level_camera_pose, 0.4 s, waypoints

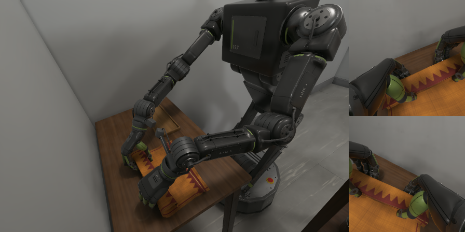R -211 513 392, 17 95 -26, -85 1 -52, 45, tips 15 1 124, 21 61 126, 4 61 125, -13 60 123, -28 90 109. L -146 512 289, -15 95 27, 85 -1 53, 44, tips 15 -3 124, 21 -62 126, 4 -62 126, -13 -61 122, -27 -62 110. Base. Camera 549, -8 60 80, 99 14 0
R447628348517595474415501448045t500500500i500500500m500500500r500500500l500500500 L463628322485595527585499553044t500500500i500500500m500500500r500500500l500500500 B500500500

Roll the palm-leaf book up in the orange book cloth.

R447628348516595474415500448031t501518500i499491497m500498499r501495499l501500500 L464628323485595527585499553029t501479499i500508498m500506497r501504499l500502500
